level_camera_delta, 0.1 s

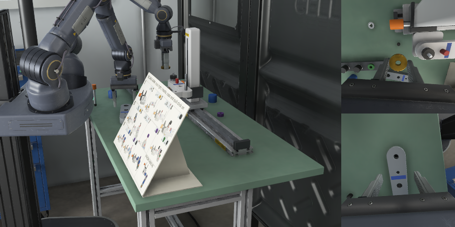R -209 594 1749, 0 100 0, -100 0 -6, 72. L -32 450 1853, 0 100 1, 20 1 -98, 41. Base. Camera 664, -1 34 94, 100 2 0

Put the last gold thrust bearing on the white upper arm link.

R499503500500500499500 L518479454500503500490 B500500500
